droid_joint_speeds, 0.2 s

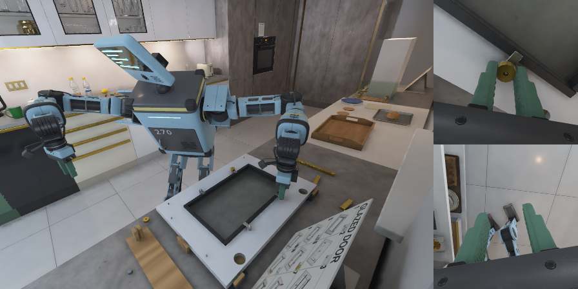R joints 148 57 -115 111 -76 84 -115, 474 -301 163, 0 0 -100, -26 -97 0, 40. L joints 77 99 -58 110 -88 78 91, 361 550 67, 0 0 -100, -98 20 0, 21. Torso joints 377. Base. Camera 978 446 610, -86 -21 -47, -21 98 -5

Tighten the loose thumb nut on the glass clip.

[-0.08, -0.01, -0.04, 0.00, -0.04, -0.07, 0.00, 0.63, 0.47, -0.08, -0.51, -0.04, -0.09, 0.04, -2.01, 0.83, 0.029, 0.000, 0.000, 0.00]
